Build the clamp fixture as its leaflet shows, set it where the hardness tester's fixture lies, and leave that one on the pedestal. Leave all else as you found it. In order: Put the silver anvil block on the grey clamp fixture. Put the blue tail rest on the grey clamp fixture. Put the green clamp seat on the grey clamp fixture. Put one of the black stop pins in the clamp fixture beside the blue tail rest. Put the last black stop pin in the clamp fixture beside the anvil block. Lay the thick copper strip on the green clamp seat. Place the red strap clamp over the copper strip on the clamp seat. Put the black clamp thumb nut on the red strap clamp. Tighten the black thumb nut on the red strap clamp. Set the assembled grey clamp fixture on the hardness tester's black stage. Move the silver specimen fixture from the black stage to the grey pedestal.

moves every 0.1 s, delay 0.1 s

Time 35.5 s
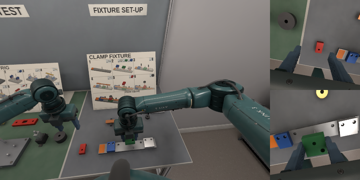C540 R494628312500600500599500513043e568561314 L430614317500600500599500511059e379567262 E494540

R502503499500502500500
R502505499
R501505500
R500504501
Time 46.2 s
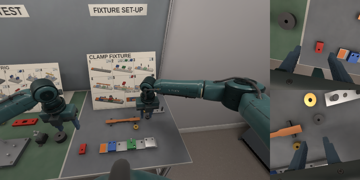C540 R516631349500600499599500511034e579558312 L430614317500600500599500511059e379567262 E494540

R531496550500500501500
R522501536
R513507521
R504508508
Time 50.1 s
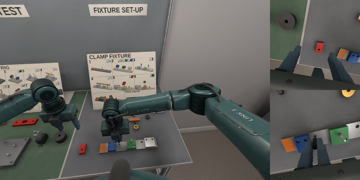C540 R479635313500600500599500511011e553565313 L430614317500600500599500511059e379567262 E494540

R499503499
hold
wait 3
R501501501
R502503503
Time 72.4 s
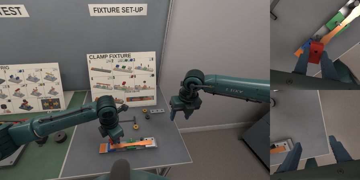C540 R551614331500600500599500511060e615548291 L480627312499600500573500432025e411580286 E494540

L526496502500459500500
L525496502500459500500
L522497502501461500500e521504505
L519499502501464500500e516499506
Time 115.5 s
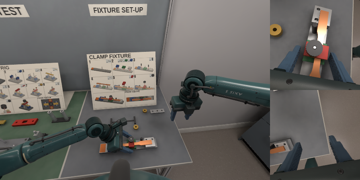C540 R552614331500600500599500511060e615552290 L497644313561579506510500400062e401590269 E494540

hold
L500499500
L500499500500500500460
L500500500500500500460
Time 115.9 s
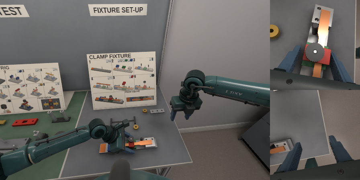C540 R552614331500600500599500511060e615552290 L498645313561579506510500400062e402591270 E494540

L500500500500500500460
L500500500500500500460
L500500500500500500460
L500500500500500500460
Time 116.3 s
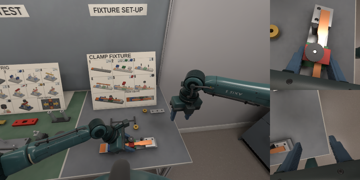C540 R552614331500600500599500511060e615552290 L498645313561579506510500400044e402591270 E494540

L500500500500500500460
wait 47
L500493500
L500486500
L500476499
L500467498
L494463489
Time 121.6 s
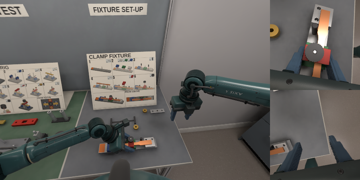C540 R552614330500600500599500511060e615552290 L498641312560580506510499401044e400589270 E494540

L487470479
L482479471
L479486465500500499500
L479488463
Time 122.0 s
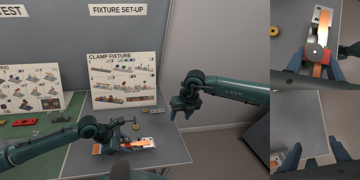C540 R552614330500600500599500511060e615552290 L492632303561579506510500401044e391585263 E494540

L480489464e476487474
L484490471500500499500e482488479
L489492480e487489486
L495493491e494493494
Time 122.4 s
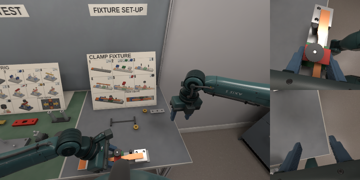C540 R552614331500600500599500511060e615552290 L485629291560579506511499401044e384581256 E494540

Le498497498
L500495499
hold
hold
hold
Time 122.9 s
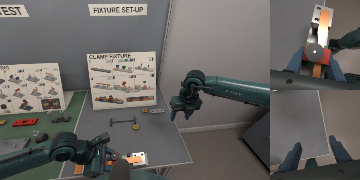C540 R552615330500600500599500511060e615552290 L484629289561579506511499401044e382580254 E494540

hold
L500495499
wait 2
L499495499
hold
Le501504496
L500495500501500499500e504513488
Le508523481
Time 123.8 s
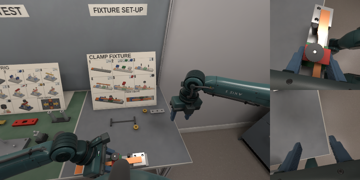C540 R552615330500600500599500511060e615552290 L484629289561579506511500401044e383583252 E494540

L499495499e511524479
Le513524479
Le516525477
Le518525478
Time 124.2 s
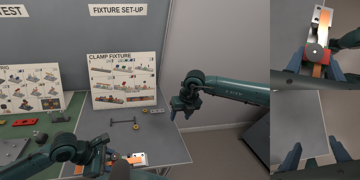C540 R552614330500600500599500511060e615552290 L484629288561579506510500401044e389594243 E494540

Le520524479
Le524525478
Le528525477
Le531523478
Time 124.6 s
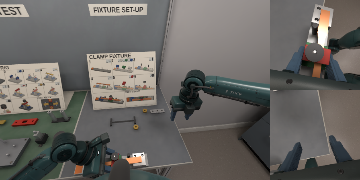C540 R552614330500600500599500511060e615552290 L484629288561579506511500401044e396602236 E494540

Le533522479
hold
Le509505495
L499495500
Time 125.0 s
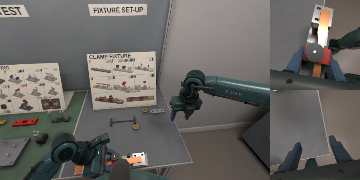C540 R552615330500600500599500511060e615552290 L484629288561579507511500401044e408610228 E494540

hold
hold
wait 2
R498500499
R494501497499501503500
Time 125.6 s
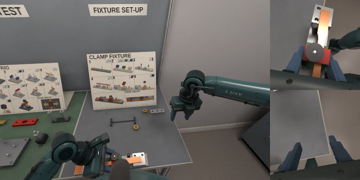C540 R552615330500600500599500511060e615552290 L484629289561579506511500401044e408611228 E494540

R490502495499502506500
R485503493498503509500e502500498
R480504491498504512500e501500498
R475503489497505514500e504499496
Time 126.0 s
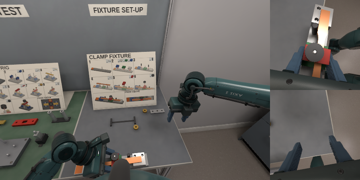C540 R545616328488599497599512507060e616552289 L484629289561579506511500401044e408611228 E494540

R470501487496507517500e504502495
R466499486495509520500e505502494
R463496485494511522500e506501493
R462492486493514523500e506500493
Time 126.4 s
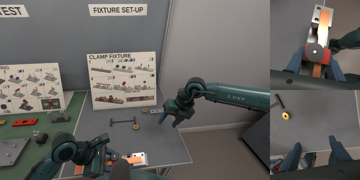C540 R533616323465593494594535495060e617553288 L484629288561579506511500401044e408611228 E494540

R461487487492516525500e506502492
R461483490490519527500e506501492
R464478494488521527500e507501491
R468474499487524527500e506502491
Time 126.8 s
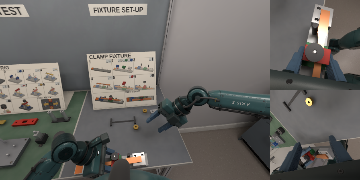C540 R516609318429571496567565463060e619553285 L484629289561579507511500401044e408611228 E494540

R474472504486526527500e507501490
R481472509484528527500e506502490
R489474515483529526500e506502490
R498477520483531524500e506501490
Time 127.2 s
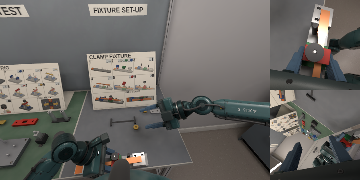C540 R507598322410541516519569430060e622554281 L484629289561579506511500401044e408611228 E494540

R507480525483533523500
R515485527483533521500
R523492528482534520500e505503490
R530498526483533517500e505504489
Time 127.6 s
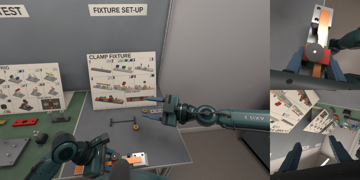C540 R513591333417523551463545419060e624554277 L484629288561579506511500401044e408611228 E494540

R536506522484533515500e505501491
R540510519485532513500e504500492
R542513514486531511500e504499493
R543515509486529508500e503499493
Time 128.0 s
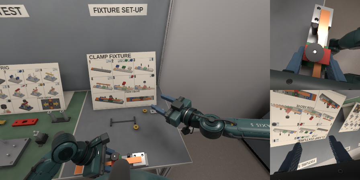C540 R529595341443524578423518438060e626554273 L484629289561579506511500401044e408611228 E494540

R542517504487527506500
R540517500489525505500
R537516497491522504500
R533514495492519502500
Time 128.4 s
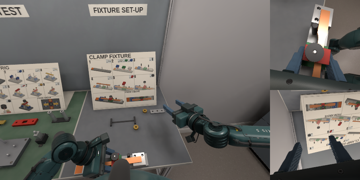C540 R546603342471535589405503468060e628554270 L484629289561579507511500401044e408611228 E494540

R527512494494516501500
R521510493495513501500
R516507494496509500500
R511504496498506500500e500497501
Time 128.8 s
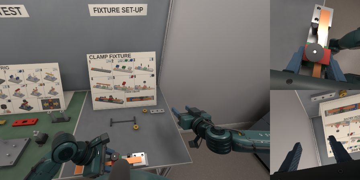C540 R556607339488542590401500487060e628554268 L484629289561579506511500401044e408611228 E494540

hold
hold
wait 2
B500499498
B499498494
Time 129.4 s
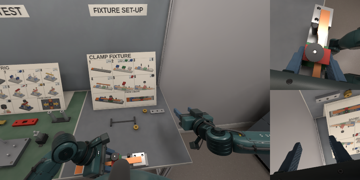C540 R557608339490542590401500489060e628554269 L484629289561579506511500401044e408611228 E494540

B498497488
B497495482
B497493476
B496492471
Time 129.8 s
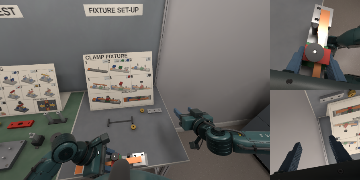C540 R557607339490542590401500489060e629554268 L484629289561579506511500401044e409611229 E494540

B495490465
B493489460
B493487454
B492486449
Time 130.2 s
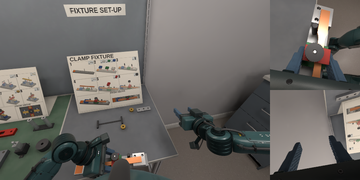C540 R557608339490542590401500489060e630554266 L484629288561579506511500401044e409611229 E494540

B491484445
B490483441
B490482437
B489481431
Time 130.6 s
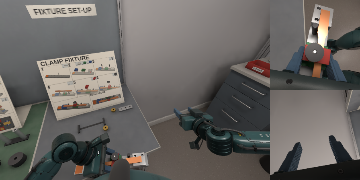C540 R557608339490542590401500489060e628554269 L484629289561579506511500401044e408611228 E494540

B489480427
B488480424
B487479423
B487478420
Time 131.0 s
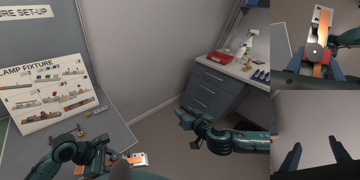C540 R557608339490542590401500489060e631554265 L484629288561579506511500401044e410611230 E494540

B486477417
B486477415
B485476412
B486476411
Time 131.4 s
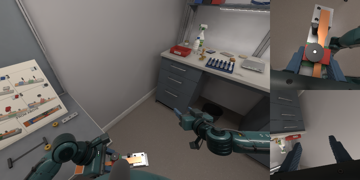C540 R557608339490542590401500489060e631554264 L484629288561579506511500401044e410611230 E494540

B485475411
B485475411
B485475410
B485476409
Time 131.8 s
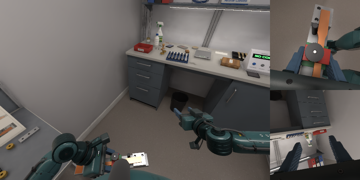C540 R557608339490542590401500489060e631554264 L484629288561579506511500401044e410611230 E494540

B485476411
B486476412
B486476414
B486477416
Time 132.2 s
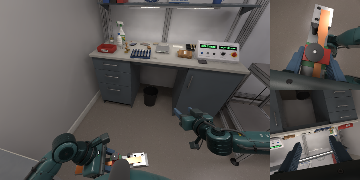C540 R557608339490542590401500489060e628554269 L484629289561579506511500401044e408611228 E494540

B486477417
L499494499501500500500 B487478421
L499495499 B488479423
B488480426
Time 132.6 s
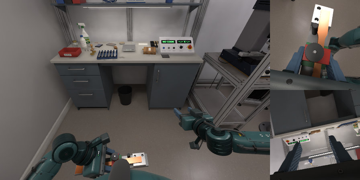C540 R557608339490542590401500489060e631554265 L484629289560579507511500401044e410611230 E494540

L499495499 B489481430
B489481433
B490483438
B491484443
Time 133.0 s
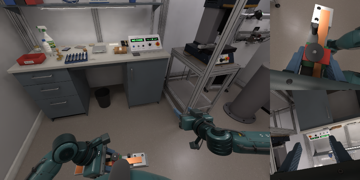C540 R557608339490542590401500489060e630554266 L484629288560579507511500401044e409611230 E494540

B492485446
B493486451
B493488456
B494489462
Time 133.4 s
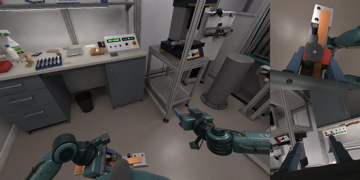C540 R557608339490542590401500489060e629554267 L484629288560579507511500401044e409611229 E494540

B495491467
B496492473
B497494478
B498496485
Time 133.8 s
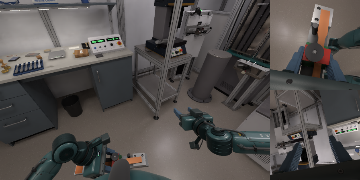C540 R557608339490542590401500489060e629554268 L484629288560579507511500401044e409611228 E494540

B499497491
L498495500500500498500
hold
hold
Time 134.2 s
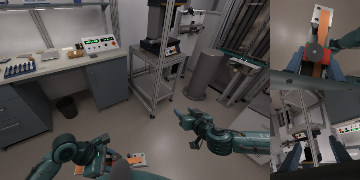C540 R557608339490542590401500489060e628554269 L484629289561579507511500401044e408611228 E494540

hold
hold
hold
L499495499
B501498500
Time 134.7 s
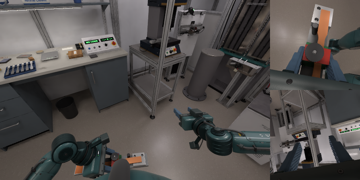C540 R557608339490542590401500489060e628554269 L484629289561579507511500401044e408611228 E494540

B503496501
B505494501
B506492501
B508490502
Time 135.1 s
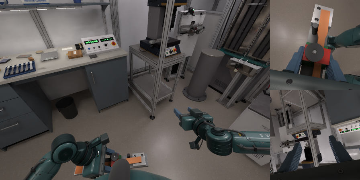C540 R557608339490542590401500489060e628554269 L484629288561579507511500401044e408610227 E494540

L499495500 B509488502
B511486503
B512485503
B514483503
